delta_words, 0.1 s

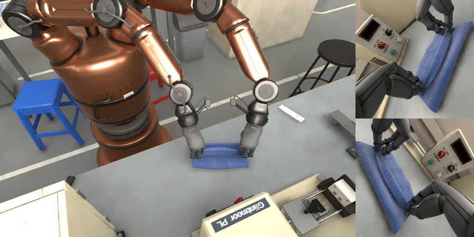R 42 644 370, 1 100 -3, 32 -3 -95, 1, tips 11 29 105, 14 43 106, 4 42 106, -11 38 102. L 190 645 371, -1 100 -3, 36 3 93, 0, tips 12 -31 105, 18 -44 106, 3 -42 106, -11 -38 102. Camera 670, -3 78 63, 100 4 0

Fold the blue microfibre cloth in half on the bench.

R right 0 tipaway 0 close 1t503514495i502493497m499499498r499504501 L down 1 tipaway 0t501487495i499506497m501501498r499495501
